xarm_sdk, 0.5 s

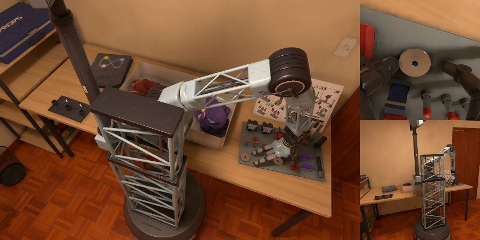R 256 -590 27, 0 0 -100, -34 94 0, 66, tips 0 -46 171, 30 124 157, 0 43 173, -30 125 157. Base. Camera -507 -310 1181, 57 22 -79, 36 -93 0
arm.set_servo_cartesian([256.1, -590.3, 26.8, -179.9, -0.1, -160.0])
arm.set_gripper_position(367)
arm.move_thumb(0.0, -45.8, 171.3)
arm.move_index(30.3, 124.3, 157.1)
arm.move_middle(0.0, 43.3, 173.4)
arm.move_ring(-30.3, 124.6, 156.8)
base.move(0.0, 0.0, 0.0)

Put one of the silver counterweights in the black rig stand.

arm.set_servo_cartesian([253.7, -585.3, 26.7, -179.9, -0.1, -160.0])
arm.set_gripper_position(365)
arm.move_thumb(0.0, -45.3, 171.7)
arm.move_index(30.3, 124.5, 156.9)
arm.move_middle(0.0, 42.5, 173.0)
arm.move_ring(-30.3, 124.6, 157.2)
